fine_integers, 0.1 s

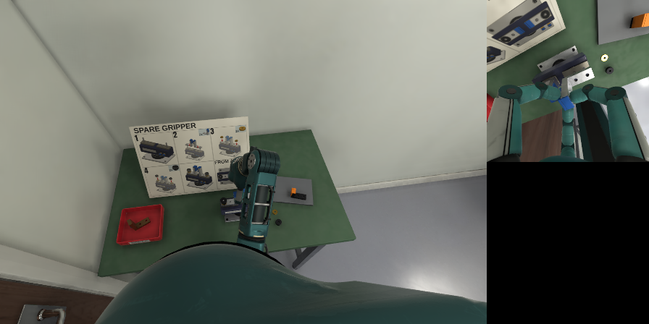R 430 -142 152, -5 1 -100, -92 -39 5, 18, tips 0 -22 136, 10 6 136, -16 9 136. Base. Camera 98 -23 845, 54 -18 -82, -32 -95 0
42958,-14205,15214,25996,-17234,-778,1849,0,-2153,13606,1049,606,13571,-1645,949,13604,0,0,0

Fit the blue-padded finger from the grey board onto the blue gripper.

42940,-14205,15246,26004,-17239,-775,362,0,-950,12890,-352,105,12572,255,150,12000,-1,0,5
